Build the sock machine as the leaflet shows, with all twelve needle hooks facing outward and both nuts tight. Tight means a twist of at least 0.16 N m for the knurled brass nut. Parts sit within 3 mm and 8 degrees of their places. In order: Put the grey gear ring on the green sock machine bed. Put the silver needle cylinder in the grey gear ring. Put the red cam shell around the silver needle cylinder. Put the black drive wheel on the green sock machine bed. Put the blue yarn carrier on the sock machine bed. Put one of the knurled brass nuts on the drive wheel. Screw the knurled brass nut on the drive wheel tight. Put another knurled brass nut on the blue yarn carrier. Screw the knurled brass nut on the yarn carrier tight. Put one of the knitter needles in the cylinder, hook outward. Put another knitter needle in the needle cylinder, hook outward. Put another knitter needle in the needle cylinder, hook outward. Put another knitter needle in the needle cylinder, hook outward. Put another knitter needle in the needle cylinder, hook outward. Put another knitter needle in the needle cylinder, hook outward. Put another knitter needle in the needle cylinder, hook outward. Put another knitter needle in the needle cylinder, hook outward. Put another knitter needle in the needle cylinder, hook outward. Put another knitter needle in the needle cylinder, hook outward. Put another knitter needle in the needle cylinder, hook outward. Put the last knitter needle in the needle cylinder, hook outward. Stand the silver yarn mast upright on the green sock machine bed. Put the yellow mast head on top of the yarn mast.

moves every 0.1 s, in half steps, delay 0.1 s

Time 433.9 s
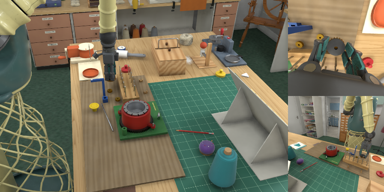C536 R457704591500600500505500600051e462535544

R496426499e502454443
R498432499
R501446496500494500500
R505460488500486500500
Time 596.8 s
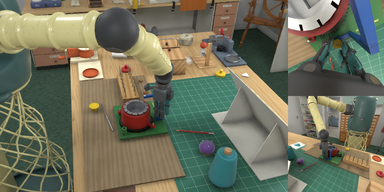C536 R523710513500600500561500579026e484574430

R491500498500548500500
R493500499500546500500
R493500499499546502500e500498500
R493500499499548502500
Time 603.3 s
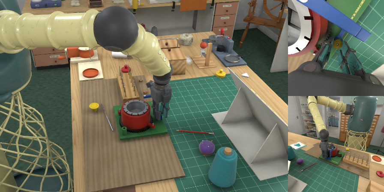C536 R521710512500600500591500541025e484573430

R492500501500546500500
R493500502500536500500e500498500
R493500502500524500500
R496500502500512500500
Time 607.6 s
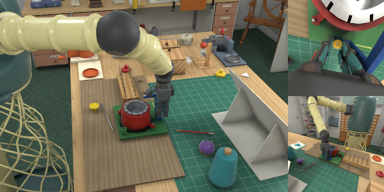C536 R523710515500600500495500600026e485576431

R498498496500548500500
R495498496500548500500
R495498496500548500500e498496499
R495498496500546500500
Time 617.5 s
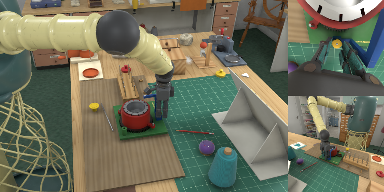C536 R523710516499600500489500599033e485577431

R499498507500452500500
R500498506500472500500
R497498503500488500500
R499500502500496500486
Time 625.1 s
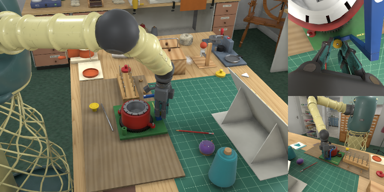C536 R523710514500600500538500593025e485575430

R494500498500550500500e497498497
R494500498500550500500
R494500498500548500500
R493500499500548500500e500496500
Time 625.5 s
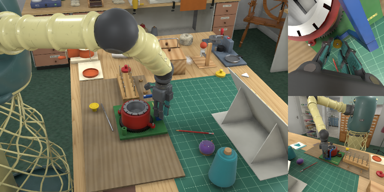C536 R522710513500600500568500574025e484575430

R493500499500548500500
R493500499500548500500e498498499
R492500501500548500500
R492500501500548500500e500498500
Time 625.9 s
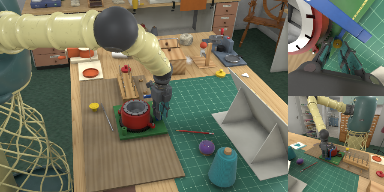C536 R521710512500600500589500546025e484573430

R492500501500548500500
R492500501500546500500
R493500502500538500500e500498500
R493500502500526500500
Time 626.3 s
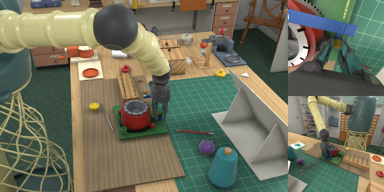C536 R520710512500600500599500513025e484572430

R495500503500514500500
hold
hold
R496500502500500500514
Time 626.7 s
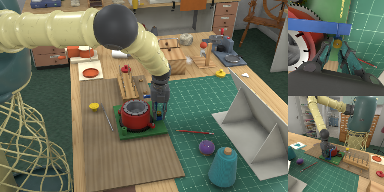C536 R520710512500600500600500504025e484572430

R496500502500500500508
hold
R499498502
R500498500500496500500
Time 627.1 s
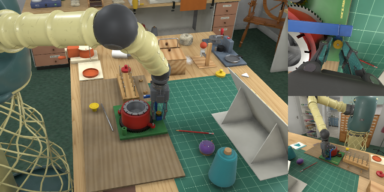C536 R520710512500600500600500504033e484572430

R502500501500482500500
R503500503500466500500e501508498
R506500502500446500500
R509500502500432500500e501508498
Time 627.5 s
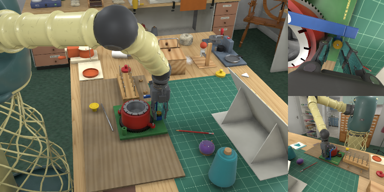C536 R520710512500600500598500522033e484572430

R507500504500426500500
R506498505500426500500e500510500
R506498508500426500500
R506498508500426500500e502510501
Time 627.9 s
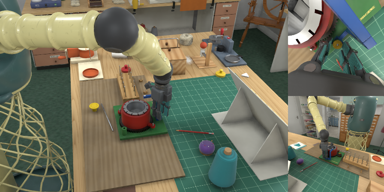C536 R522710513500600500571500570033e484574430

R506498511500426500500
R503500508500426500500e503508503
R502500510500426500500
R499500510500426500500e503506503
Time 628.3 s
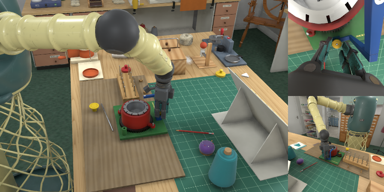C536 R523710515499600500517500599033e485576431

R499498510500426500500
R499498510500428500500e502506501
R498500509501442498500
R498500506500462500500
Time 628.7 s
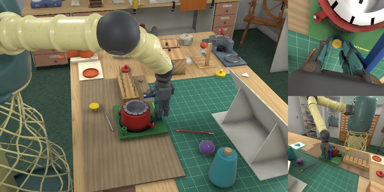C536 R523710517500600500467500594033e485577431

R499498504500480500500
R500498503500494500487
hold
hold
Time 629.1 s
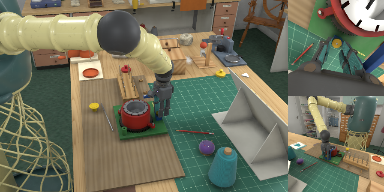C536 R523710517499600500459500591027e485577432

hold
R497500503500502500500
R497500503500510500492
R499500502500522500500e500502494
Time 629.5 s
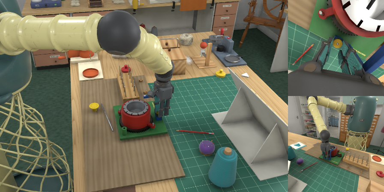C536 R523710517500600499461500592026e485577432

R498500499500536500500
R498500499500544500500
R497500497500548500500e498498496
R497498497500550500500
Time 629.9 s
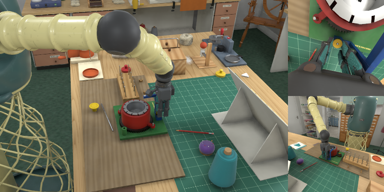C536 R524710516500600500489500599026e485576431

R497500497500550500500
R497500497500548500500e497498497
R494498498500548500500
R494500498500550500500
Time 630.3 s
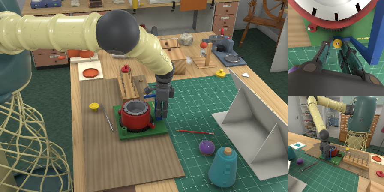C536 R524710514500600500520500598026e485576431

R494500498500550500500e500496497
R493500499500548500500
R493500499500548500500
R493498499500548500500e498498496
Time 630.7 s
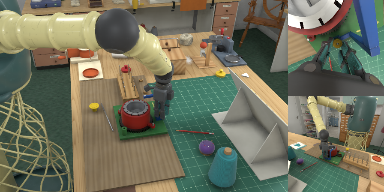C536 R523710513500600500553500585026e485575430

R492500501500550500500
R492500501502550501500
R492500501502548501500e497498497
R492500501500548500500
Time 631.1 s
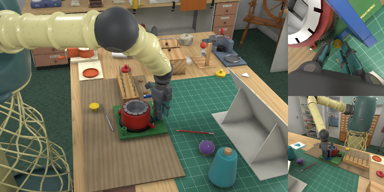C536 R522710513500600500579500561026e484574430

R492498501500550500500e498498499
R493498499500550500500
R493500499500548500504
R493500499500544500500e498498499
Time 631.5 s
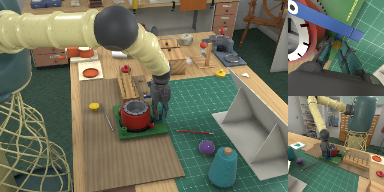C536 R521710513500600500597500525025e484572430

R493498499500536500504
R493498499499526502500
R496500499499516502500
hold
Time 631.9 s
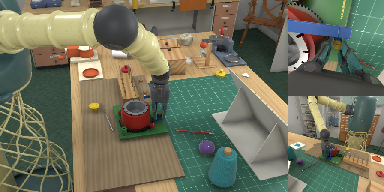C536 R520710513500600500600500505025e484572430

R496498499
hold
hold
hold
R496498499500500500515
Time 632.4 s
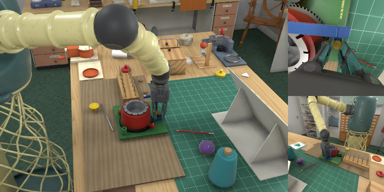C536 R520710513500600500600500505025e484572431

R496498499502500501507
hold
hold
R502500501499492502500
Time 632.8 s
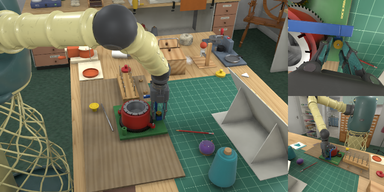C536 R519710512500600501600500505032e483572430

R503500503498478499500
R504500501498462499500e501506498
R506500502500446500500
R506500502500446500500
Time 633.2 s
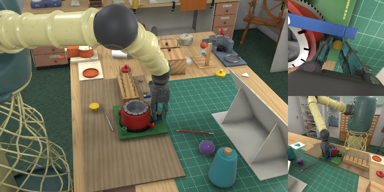C536 R520710512500600500598500520032e484573430

R505500504500458500500
R503498503500474500500e500506497
R500498500500488500500
R498500499500498500476
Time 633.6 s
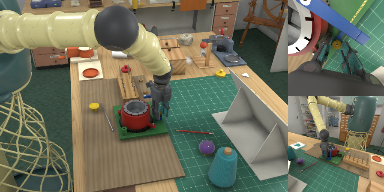C536 R521710513500600500587500550032e484573430

hold
R500498503500500500500
hold
hold
